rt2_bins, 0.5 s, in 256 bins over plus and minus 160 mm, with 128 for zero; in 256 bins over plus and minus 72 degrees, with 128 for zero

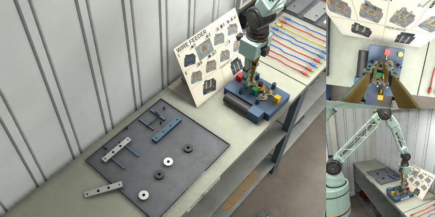R 700 -194 892, 0 0 -100, -1 -100 0, 22. Base. Camera 122 929 2099, 46 -46 -76, -73 -69 -3

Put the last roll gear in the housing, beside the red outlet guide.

0 128 128 107 128 128 128 254 128 128 128
